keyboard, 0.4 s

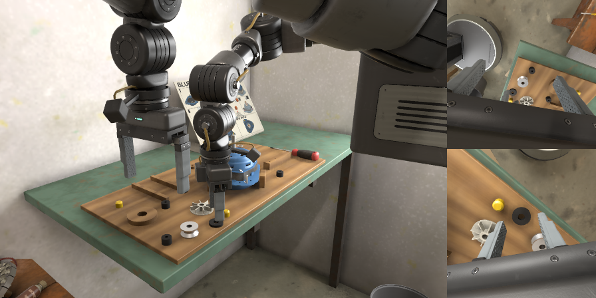R -20 378 688, 0 100 0, 22 0 -98, 52. L -118 226 522, 0 100 0, -84 0 54, 110. Base. Camera 430, 0 32 95, 100 1 0

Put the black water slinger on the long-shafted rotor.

R> a1 f4 s1
